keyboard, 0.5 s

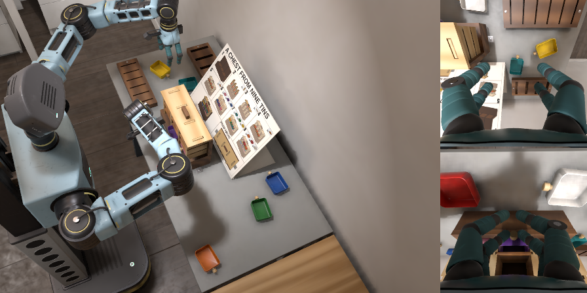R -114 1272 777, 32 94 15, -42 0 91, 8, tips 19 -13 129, 19 11 127, -19 14 129, -19 -13 128. L -97 1106 1044, 0 100 0, -41 0 91, 70, tips 19 43 131, 19 -43 131, -19 -43 131, -19 44 131. Base. Camera 1352, 7 86 51, 100 -8 0

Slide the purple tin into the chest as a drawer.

R> d19 w9 z19 middle 0 1 0 ring 0 -1 0
